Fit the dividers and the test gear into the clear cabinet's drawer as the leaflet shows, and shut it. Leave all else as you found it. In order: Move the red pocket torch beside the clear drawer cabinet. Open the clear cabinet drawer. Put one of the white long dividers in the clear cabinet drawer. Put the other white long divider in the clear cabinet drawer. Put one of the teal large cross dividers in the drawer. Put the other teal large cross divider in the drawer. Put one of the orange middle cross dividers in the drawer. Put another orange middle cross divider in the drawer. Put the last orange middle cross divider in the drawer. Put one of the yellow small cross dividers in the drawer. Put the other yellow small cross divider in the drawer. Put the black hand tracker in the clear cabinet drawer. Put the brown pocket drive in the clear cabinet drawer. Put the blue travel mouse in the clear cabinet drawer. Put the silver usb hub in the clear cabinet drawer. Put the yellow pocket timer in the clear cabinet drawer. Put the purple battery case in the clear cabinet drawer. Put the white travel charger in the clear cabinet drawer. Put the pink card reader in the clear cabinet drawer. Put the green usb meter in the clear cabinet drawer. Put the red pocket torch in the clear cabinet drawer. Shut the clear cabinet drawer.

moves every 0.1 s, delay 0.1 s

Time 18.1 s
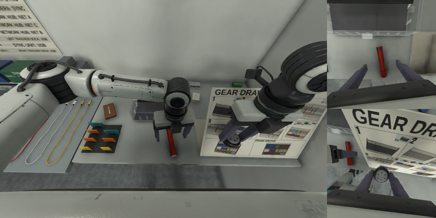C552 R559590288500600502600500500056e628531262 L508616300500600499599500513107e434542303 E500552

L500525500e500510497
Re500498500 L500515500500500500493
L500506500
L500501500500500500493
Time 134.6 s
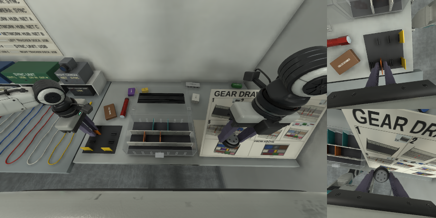C552 R559592288500600502600500500056e628532262 L416623310499600499498499400017e367537255 E500552

hold
L500500500500500500483
L500500500
hold
hold
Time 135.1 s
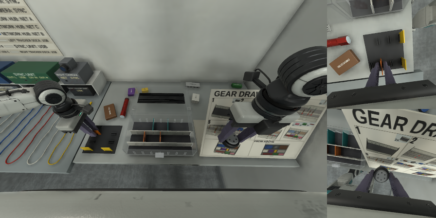C552 R559592288500600502600500500056e628532262 L416623310499600499498499400017e367538255 E500552

hold
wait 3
L500493500
L500486500
L503480500500496500500
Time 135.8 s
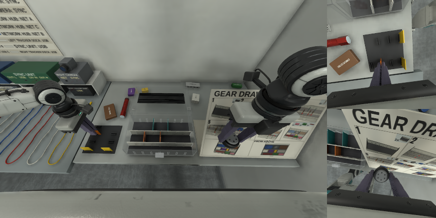C552 R559592288500600502600500500056e628532262 L416622310499600499498499400002e367537255 E500552

L506477500500492500500
L510477500500490500500
L514479499500489500500
L521483498499488500500
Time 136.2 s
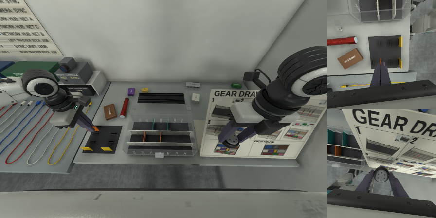C552 R559592288500600502600500500056e628532262 L419612310499600500508500400002e367535255 E500552

L528487496499486500500
L533490496500485500500e510495522
L536492496500485500500
L537493496500485499500
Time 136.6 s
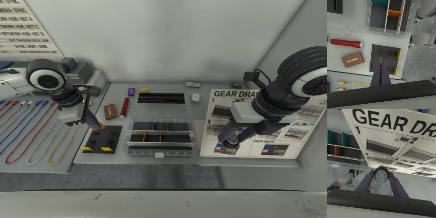C552 R559592288500600502600500500056e628532262 L430606309499600499529499404002e370534262 E500552

L537493495500485499500
L537493495500485500500
L537494496500484500500e521495527
L535497497500483499500
